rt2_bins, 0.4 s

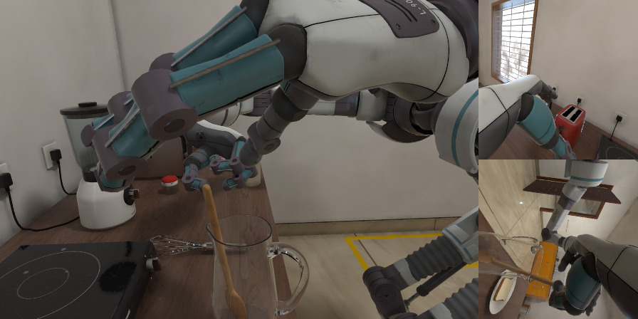R 673 304 275, 12 90 -41, -97 19 13, 12, tips 25 35 133, 26 79 135, 9 55 89. L 655 542 410, 71 -28 -64, -56 -77 -29, 119, tips 21 14 152, 30 -130 154, 6 -130 154. Camera 628 753 467, 1 -95 -31, -100 1 -4

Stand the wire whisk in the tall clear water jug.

0 122 80 149 116 117 139 189 127 121 130 126 136 128 128 128 129 128 128 128 128 128 128 0 128 128 128 128 128 128 128 128 128
